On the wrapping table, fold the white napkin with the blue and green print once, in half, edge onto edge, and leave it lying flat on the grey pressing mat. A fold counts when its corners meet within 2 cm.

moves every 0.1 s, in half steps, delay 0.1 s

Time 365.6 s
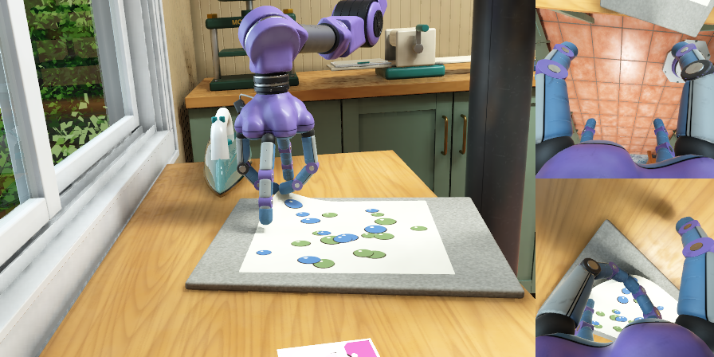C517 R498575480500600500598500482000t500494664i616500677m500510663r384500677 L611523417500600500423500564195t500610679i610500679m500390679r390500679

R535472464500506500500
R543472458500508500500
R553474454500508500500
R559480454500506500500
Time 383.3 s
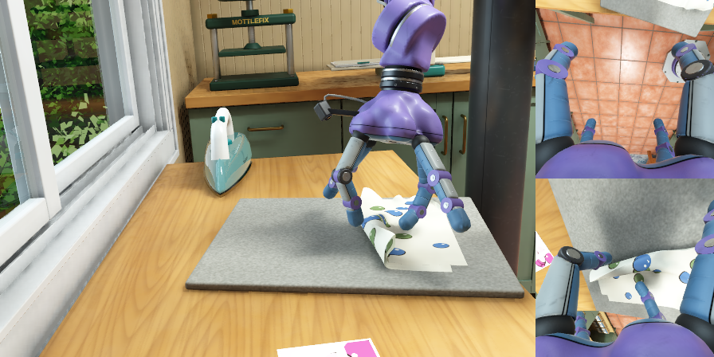C517 R536571434481595475586529542069t500456678i646500658m500544679r354500658 L611523417500600500423500564195t500610679i610500679m500390679r390500679

R513498454485472513500
R509500456486472512500
R504500462487474510500
R502502469489478509500
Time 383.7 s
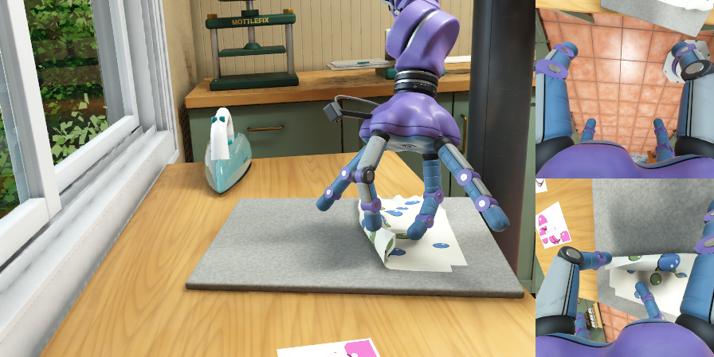C517 R538570424478590462572541555069t500456678i646500658m500545679r354500658 L611523417500600500423500564195t500610679i610500679m500390679r390500679

R500502477490482507500
R498502482492486506500
hold
hold
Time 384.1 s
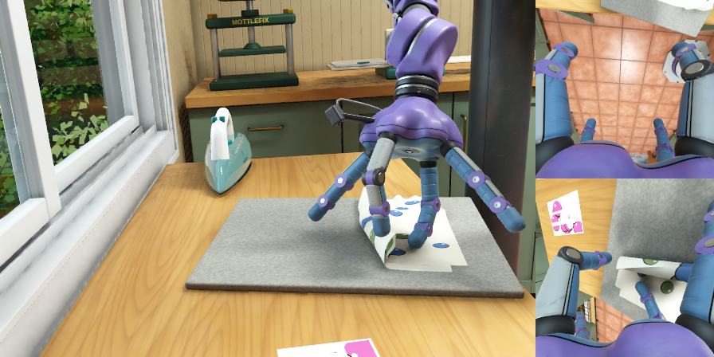C517 R538570419479586454563548561069t500456678i646500658m500545679r354500658 L611523417500600500423500564195t500610679i610500679m500390679r390500679

hold
R500500500500498500500
hold
hold
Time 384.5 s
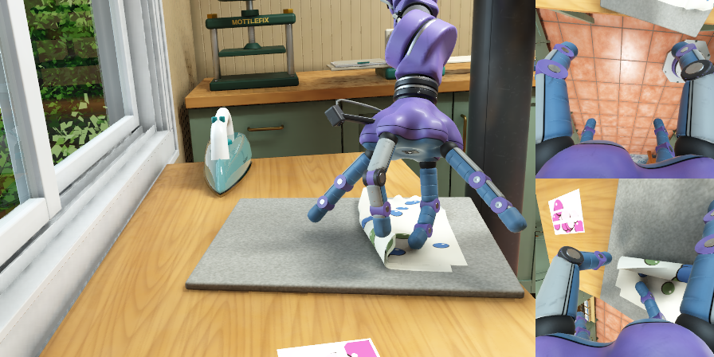C517 R539570419479586453562548561069t500456678i646500658m500545679r354500658 L611523417500600500423500564195t500610679i610500679m500390679r390500679

R484500502496500501500
R468500502493500504500
R460502504492500503500
R463498501492500503500
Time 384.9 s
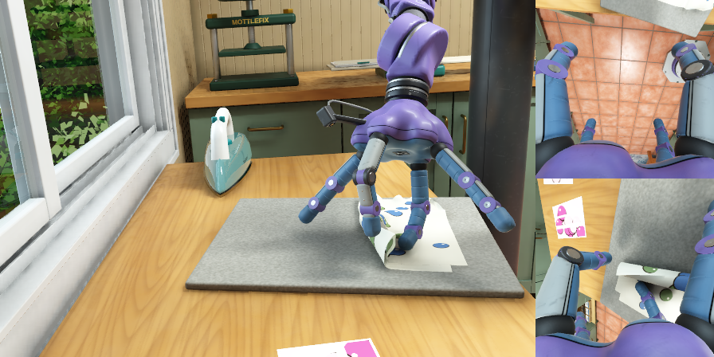C517 R534570419478584451561551560069t500456678i646500658m500545679r354500658 L611523417500600500423500564195t500610679i610500679m500390679r390500679

R469500498493502504500
R476498493496502504500
R477498492496500504500
R479500493
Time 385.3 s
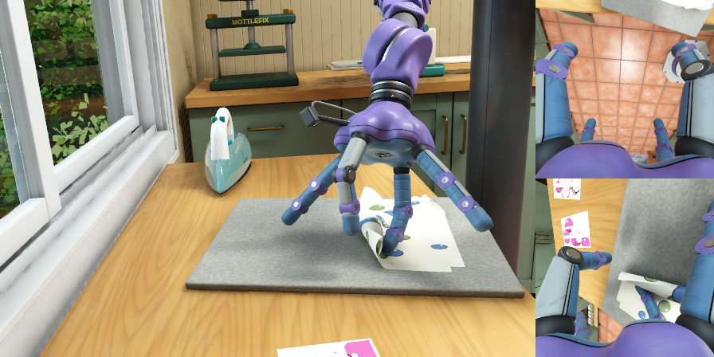C517 R528570418475581447561555557069t500456678i646500658m500545679r354500658 L611523417500600500423500564195t500610679i610500679m500390679r390500679

R487500496
R496498496499500501500
hold
hold
